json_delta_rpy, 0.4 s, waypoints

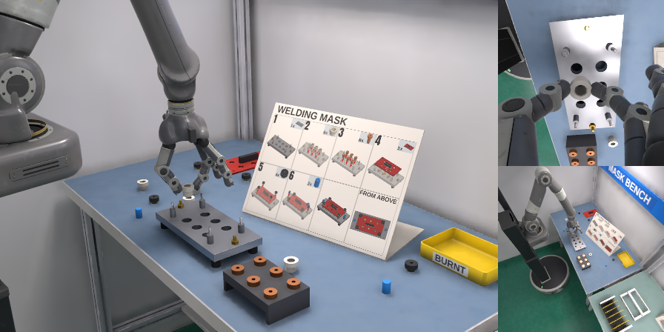R 426 -49 135, 1 0 -100, 97 -26 1, 26, tips 0 -26 175, 30 95 177, 0 23 178, -30 94 176. Base. Camera -346 -1154 685, 62 70 -36, 74 -67 -3

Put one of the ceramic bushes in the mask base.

{"arm": {"position": {"x": -13.5, "y": -46.7, "z": -50.8}, "rotation": {"roll": -0.2, "pitch": 0.2, "yaw": -0.4}, "grip": 0.08, "thumb": {"thumb_x": 0.0, "thumb_y": 13.0, "thumb_z": -3.9}, "index": {"index_x": 0.0, "index_y": -0.1, "index_z": 0.1}, "middle": {"middle_x": 0.0, "middle_y": -20.3, "middle_z": -7.1}, "ring": {"ring_x": 0.0, "ring_y": 0.1, "ring_z": -0.1}}, "base": {"forward": -0.4, "left": 0.0, "turn_left": 0.0}}
